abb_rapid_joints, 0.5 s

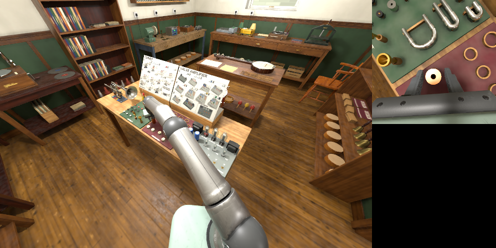R joints -38 70 -4 40 0 49 9, 696 467 58, 33 17 -93, 47 -88 0, 44. Torso joints 505. Head 5 46. Camera 13 156 718, 70 6 -72, 8 -100 0
MoveAbsJ [-37.5,69.9,-3.6,39.7,-0.2,48.5,9.0], vmax, fine, tool0;
g_MoveTo 43.7;
Set_torso [504.8];
Set_head [4.5,45.8];

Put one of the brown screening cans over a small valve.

MoveAbsJ [-37.5,69.9,-3.6,39.8,-0.2,48.4,9.0], vmax, fine, tool0;
g_MoveTo 35.7;
Set_head [4.4,45.8];
